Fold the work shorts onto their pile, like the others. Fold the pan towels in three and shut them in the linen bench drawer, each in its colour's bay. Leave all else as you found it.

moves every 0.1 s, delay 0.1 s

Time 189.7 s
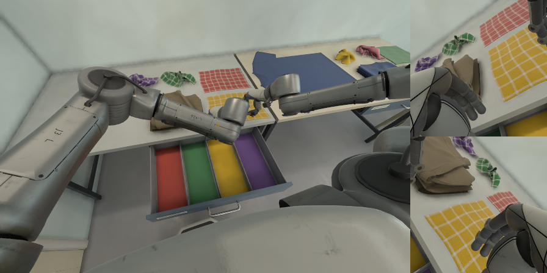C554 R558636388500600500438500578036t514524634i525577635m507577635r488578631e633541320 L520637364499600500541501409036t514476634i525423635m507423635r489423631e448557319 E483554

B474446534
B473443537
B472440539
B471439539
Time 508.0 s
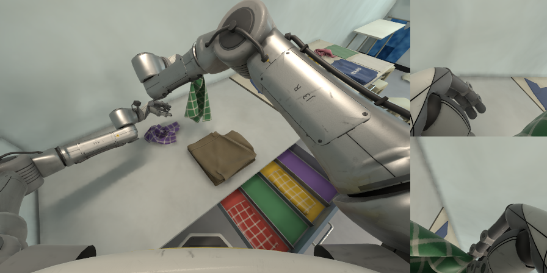C551 R492588409587544524473500596000t517542634i527554636m507555635r488551631e525528329 L456635400586547522529490405041t514478634i525421636m507421635r489420632e379594288 E500552

Rt502520492
Rt502520492
Rt502520492
Rt502520492
Rt502520492
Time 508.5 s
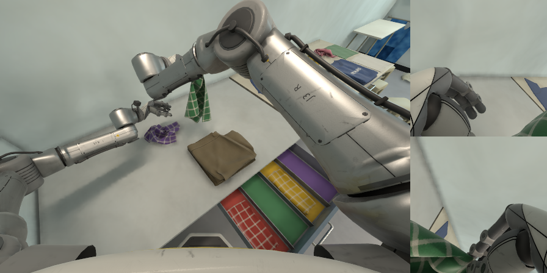C551 R492588409587544524473500596000t517542634i527554636m507555635r488551631e525528329 L456635400586547522529490405041t514478634i525421636m507421635r489420632e379594288 E500552

Rt502520492
Rt502520492
Rt502520492
Rt502520492
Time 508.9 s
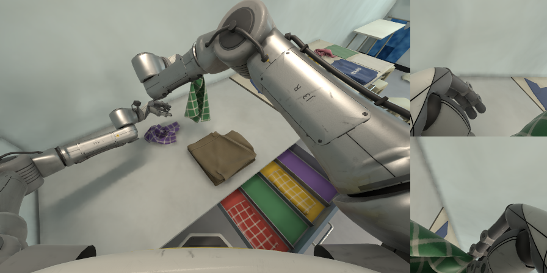C551 R492588409587544524473500596000t517542634i527554636m507555635r488551631e525528329 L456635400586547522529490405041t514478634i525421636m507421635r489420632e379594288 E500552

Rt502520492
Rt502520492
Rt502520492
Rt502520492
Rt502520492
Rt502520492
Rt502520492
Rt502520492
Rt502520492 L502501498t500502500i500498500m500498500r500498500
Rt502520492 L503504496500500499500
Rt502520492 L505508495501500497500i500498500
Rt502520492 L507512494502501496500
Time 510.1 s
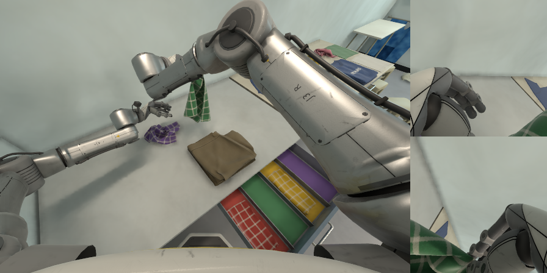C551 R492588409587544524473500596000t517542634i527554636m507555635r488551631e525528329 L456636400586546521529490405044t514479634i525420636m507419635r489419632e379595288 E500552

Rt502520492 L510515493502501495500
Rt502520492 L513516493502501494500
Rt502520492 L515516493502502494500
Rt502520492 L516513494502502494500
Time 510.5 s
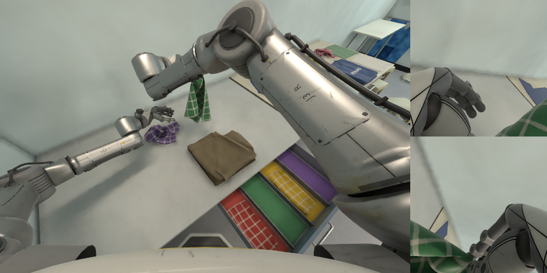C551 R492588409587544524473500596000t517542634i527554636m507555635r488551631e525528329 L460642397589539521527490404045t514480634i525419636m507419635r489418632e383604285 E500552

Rt502520492 L516510495502501494500
Rt502520492 L517507496502501495500
Rt502520492 L518505497502501496500
Rt502520492 L519502499502501497500
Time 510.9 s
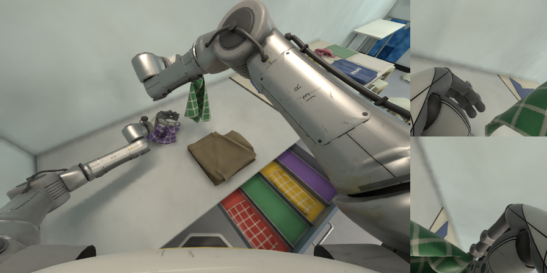C551 R492588409587544524473500596000t517542634i527554636m507555635r488551631e525528329 L467647396593531520524491403045t514480634i525419636m507419635r489418632e389611283 E500552

Rt502520492 L520502501501501497500
Rt502520492 L522502503501501497500
Rt502520492 L521501503501501498500
Rt502520492 L519500503501500498500
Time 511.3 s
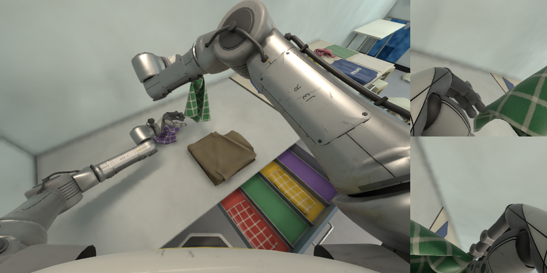C551 R492588409587544524473500596000t517542634i527554636m507555635r488551631e525528329 L475648397595526519522492403045t514480634i525419636m507419635r489418632e396616285 E500552

Rt502520492 L516500503501500498500
Rt502520492 L513499502
Rt502520492 L508498501
Rt502520492 L504499500500500500500
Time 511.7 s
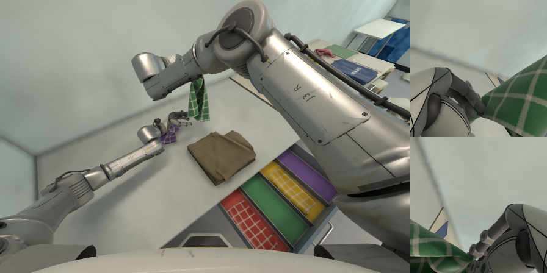C551 R492588409587544524473500596000t517542634i527554636m507555635r488551631e525528329 L482648399595523518521493402045t514480634i525419636m507419635r489418632e402618287 E500552

Rt502520492
Rt502520492
Rt502520492
Rt502520492
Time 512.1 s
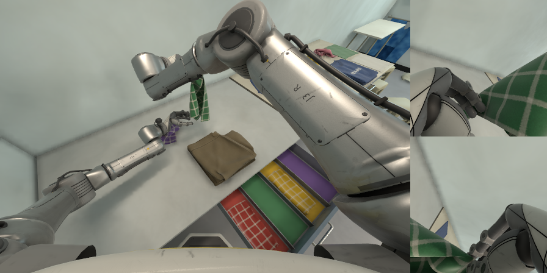C551 R492588409587544524473500596000t517542634i527554636m507555635r488551631e525529329 L483648399596523518521493402045t514480634i525419636m507419635r489418632e402618287 E500552

Rt502520492
Rt502520492
Rt502520492
Rt502520492
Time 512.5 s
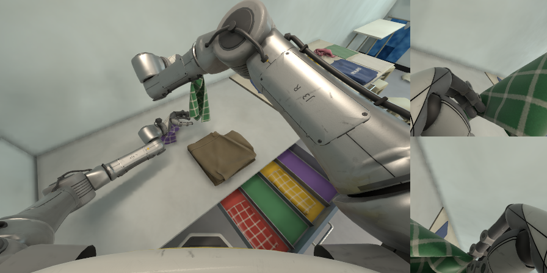C551 R492588409587544524473500596000t517542634i527554636m507555635r488551631e525528329 L482648399596523518521493402045t514480634i525419636m507419635r489418632e402618287 E500552

Rt502520492
Rt502520492
Rt502520492
Rt502520492
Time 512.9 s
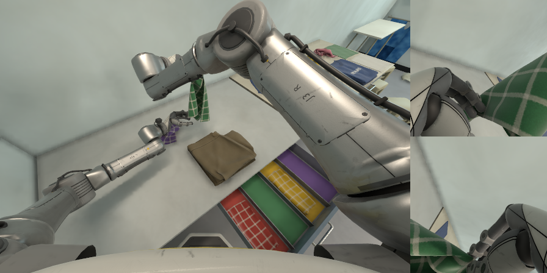C551 R492588409587544524473500596000t517542634i527554636m507555635r488551631e525528329 L482648399596523518521493402045t514480634i525419636m507419635r489418632e402618287 E500552

Rt502520492
Rt502520492
Rt502520492
Rt502520492 L501499497t500498500i500502500m500502500r500502500
Rt502520492 L502500495501499499500t500495499i500503499m500501500r500506500
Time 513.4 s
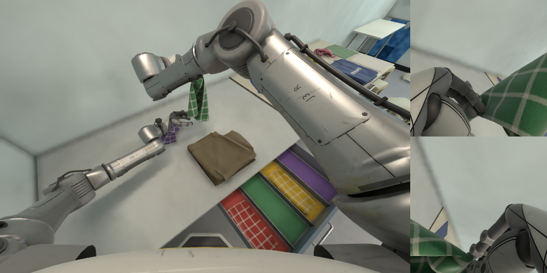C551 R492588409587544524473500596000t517542634i527554636m507555635r488551631e525528329 L482648399596523518521493402045t514480634i525419636m507419635r489418632e402618287 E500552

Rt502520492 L502501493501498498500t500499500i500501500r500501500
Rt502520492 L503502490501496497500
Rt502520492 L505502488502495497500t500501500m500501500r500498500
Rt502520492 L507503487502494496500i500501500
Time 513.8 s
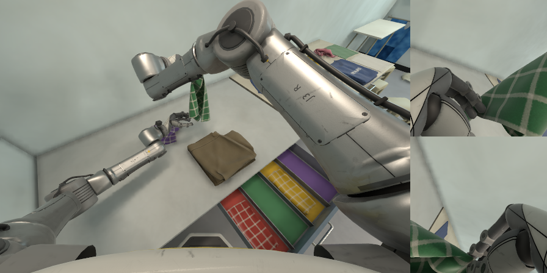C551 R492588409587544524473500596000t517542634i527554636m507555635r488551631e525528329 L483649397595521522523493403042t514478634i525420635m507420635r489420632e404623283 E500552

Rt502520492 L508503488502494495500i500501500
Rt502520492 L509502490502494496500
Rt502520492 L509500493502495497500
Rt502520492 L511497495
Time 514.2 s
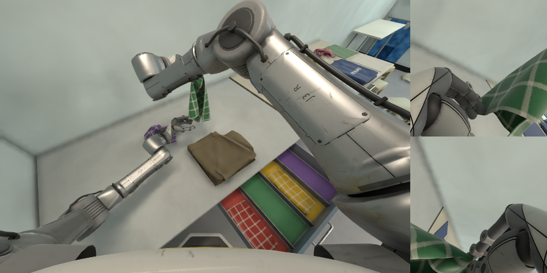C551 R492588409587544524474500596000t517542634i527554636m507555635r488551631e525529329 L486650392594514531532495405041t514478634i525421635m507421635r489420632e416634271 E500552

Rt502520492 L513495496
Rt502520492 L515494496
Rt502520492 L515493497
Rt502520492 L514493499
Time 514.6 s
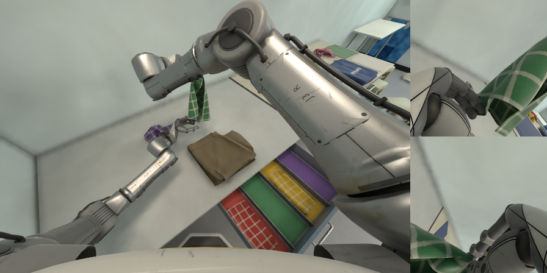C551 R492588409587544524473500596000t517542634i527554636m507555635r488551631e525529329 L490649391594513532533495406041t514478634i525421635m507421635r489420632e420636270 E500552

Rt502520492 L512493501
Rt502520492 L511493503
Rt502520492 L509494504
Rt502520492 L507496504
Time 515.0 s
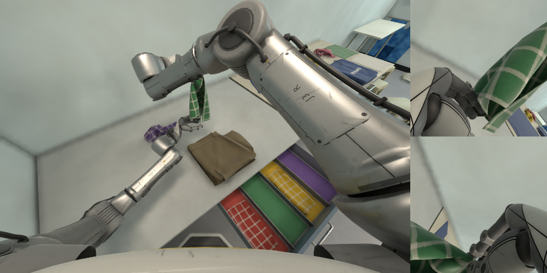C551 R492588409587544524473500596000t517542634i527554636m507555635r488551631e525529329 L495646392594513532533495406041t514478634i525421635m507421635r489420632e424637271 E500552

Rt502520492 L505497503
Rt502520492
Rt502520492 L502498499
Rt502520492
